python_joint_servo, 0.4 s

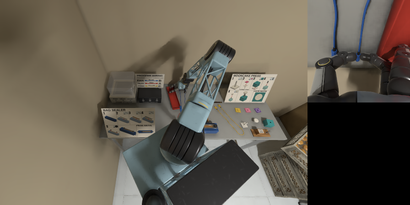R joints 62 76 18 86 -31 10 -93, 590 -533 10, 28 -4 -96, 43 90 9, 7, tips 0 -17 158, 30 113 166, 0 13 160, -30 95 176. Torso joints 809. Base. Head -32 57. Camera -1 166 1097, 46 -28 -84, -52 -85 0
arm.servo_j([1.085, 1.330, 0.320, 1.493, -0.537, 0.173, -1.630])
arm.gripper.move(0.007)
arm.move_thumb(0.000, -0.017, 0.158)
arm.move_index(0.030, 0.113, 0.166)
arm.move_middle(0.000, 0.013, 0.160)
arm.move_ring(-0.030, 0.095, 0.176)
torso.move(0.809)
base.move(0.000, 0.000, 0.000)
head.move(-0.551, 1.000)

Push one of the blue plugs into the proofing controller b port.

arm.servo_j([1.059, 1.248, 0.292, 1.565, -0.529, 0.156, -1.599])
arm.gripper.move(0.000)
arm.move_thumb(0.000, -0.014, 0.157)
arm.move_index(0.030, 0.108, 0.171)
arm.move_middle(0.000, 0.010, 0.159)
base.move(0.000, 0.000, -0.001)
